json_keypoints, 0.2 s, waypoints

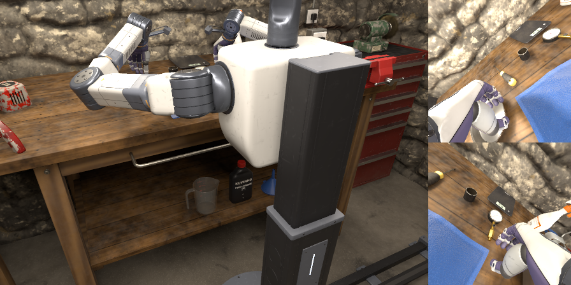R 682 -137 1080, 0 0 -100, 100 -4 0, 32, tips 15 23 124, 21 70 125, 4 70 125, -12 71 122, -27 73 109. L 666 207 1096, -1 0 -100, -100 4 1, 32, tips 15 -23 124, 21 -70 125, 4 -71 125, -12 -71 122, -27 -73 109. Base. Camera -576 454 1477, 79 -35 -50, -41 -91 -2
{"right": {"points": [682.3, -136.8, 1199.6, 656.0, -135.7, 1079.7, 707.9, -137.8, 1079.6], "thumb": [15.0, 23.3, 124.2], "index": [21.0, 70.3, 125.5], "middle": [4.1, 70.2, 125.1], "ring": [-12.4, 70.7, 121.7], "little": [-27.5, 73.1, 109.3]}, "left": {"points": [667.5, 207.0, 1216.1, 640.3, 207.6, 1096.4, 692.4, 205.5, 1095.9], "thumb": [15.0, -23.4, 124.3], "index": [20.9, -70.2, 125.4], "middle": [4.1, -70.8, 125.5], "ring": [-12.4, -70.8, 121.7], "little": [-27.4, -73.1, 109.3]}, "base": [0.0, 0.0, 0.000]}

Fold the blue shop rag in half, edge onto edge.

{"right": {"points": [682.4, -136.9, 1194.6, 655.7, -135.7, 1074.8, 708.2, -137.8, 1074.5], "thumb": [15.2, 22.9, 124.2], "index": [20.9, 70.5, 125.5], "middle": [4.1, 70.7, 124.9], "ring": [-12.4, 70.6, 121.7]}, "left": {"points": [683.9, 188.1, 1201.1, 657.0, 188.6, 1081.3, 709.2, 186.5, 1081.0], "thumb": [15.2, -23.7, 123.5], "index": [20.9, -70.5, 125.5], "middle": [4.1, -71.0, 125.2], "ring": [-12.5, -70.8, 121.7], "little": [-27.4, -73.0, 109.4]}, "base": [0.0, -0.2, 0.000]}
